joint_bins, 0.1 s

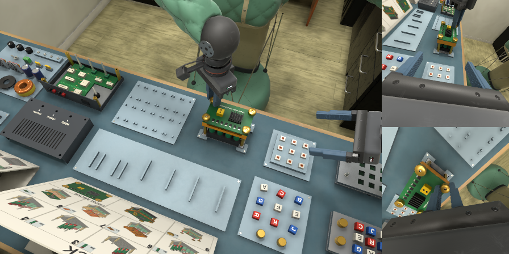R joints 127 13 -122 103 -56 63 108, 693 101 95, 0 1 -100, -59 -81 -1, 20. L joints 77 73 -71 101 148 -68 108, 728 373 137, 0 -91 -41, -100 0 0, 96. Torso joints 460. Base. Camera 1134 222 698, -47 -21 -86, -38 93 -1

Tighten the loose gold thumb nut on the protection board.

133 125 122 128 135 122 165 0 128 128 128 128 128 128 128 223 128 128 128 128
